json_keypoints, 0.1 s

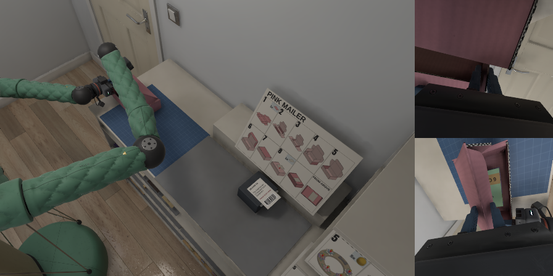R 808 116 156, 23 -1 -97, -97 2 -23, 28. L 814 214 99, 98 2 -17, -3 100 -4, 14. Base. Camera 364 -914 1253, 38 41 -83, 73 -68 0
{"right": {"points": [780.7, 116.7, 272.8, 831.4, 115.1, 161.4, 784.3, 116.1, 150.5]}, "left": {"points": [695.5, 211.6, 120.0, 813.1, 231.5, 98.3, 814.2, 197.3, 99.8]}, "base": [0.0, 0.0, 0.000]}

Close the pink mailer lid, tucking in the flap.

{"right": {"points": [780.9, 116.9, 271.6, 830.6, 115.3, 159.9, 784.9, 116.5, 149.4]}, "left": {"points": [692.8, 211.4, 120.5, 810.4, 231.1, 99.0, 811.4, 197.1, 100.5]}, "base": [-0.1, 0.0, 0.000]}
